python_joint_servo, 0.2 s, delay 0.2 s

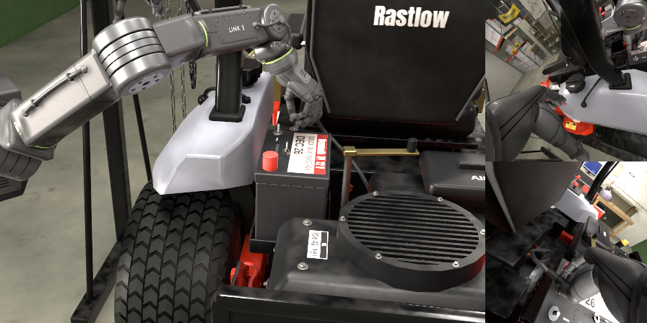R joints -33 138 30 80 105 -69 74, 583 -389 1330, 0 18 -98, 62 -77 -15, 10, tips 14 28 104, 17 52 106, 3 50 105, -10 40 98, -15 29 81. L joints 159 3 -108 81 125 -81 70, 404 -80 1495, 0 0 -100, -100 0 0, 81, tips 13 10 103, 18 -89 104, 3 -90 105, -11 -90 102, -24 -88 86. Torso joints 879. Camera -148 -1189 1780, 53 72 -45, 81 -59 0
right.servo_j([-0.584, 2.409, 0.529, 1.398, 1.830, -1.211, 1.295])
right.gripper.move(0.010)
right.move_thumb(0.014, 0.028, 0.104)
right.move_index(0.017, 0.052, 0.106)
right.move_middle(0.003, 0.050, 0.105)
right.move_ring(-0.010, 0.040, 0.098)
right.move_little(-0.015, 0.029, 0.081)
left.servo_j([2.777, 0.054, -1.891, 1.419, 2.174, -1.414, 1.223])
left.gripper.move(0.081)
left.move_thumb(0.013, 0.010, 0.103)
left.move_index(0.018, -0.089, 0.104)
left.move_middle(0.003, -0.090, 0.105)
left.move_ring(-0.011, -0.090, 0.102)
left.move_little(-0.024, -0.088, 0.086)
torso.move(0.879)

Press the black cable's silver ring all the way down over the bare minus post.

right.servo_j([-0.568, 2.403, 0.554, 1.443, 1.876, -1.205, 1.393])
right.gripper.move(0.000)
right.move_thumb(0.014, 0.046, 0.097)
right.move_index(0.017, 0.040, 0.102)
right.move_middle(0.004, 0.045, 0.102)
left.servo_j([2.777, 0.055, -1.891, 1.421, 2.174, -1.413, 1.224])
